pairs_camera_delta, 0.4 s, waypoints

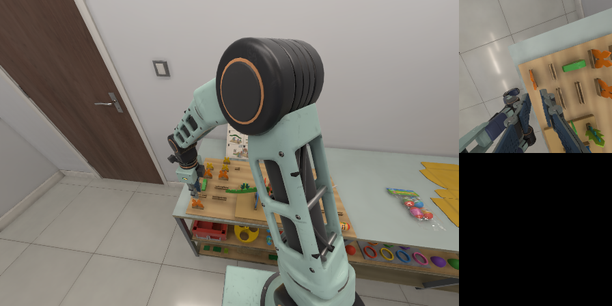R -143 166 663, 0 73 69, 19 -67 71, 22. Base. Camera 735, 0 -73 -68

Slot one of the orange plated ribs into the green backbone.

position x=-13 y=+12 z=+11 rotation rx=+0.0 ry=-2.5 rz=-1.7 | base forward=+0 left=+0 turn_left=+0.0
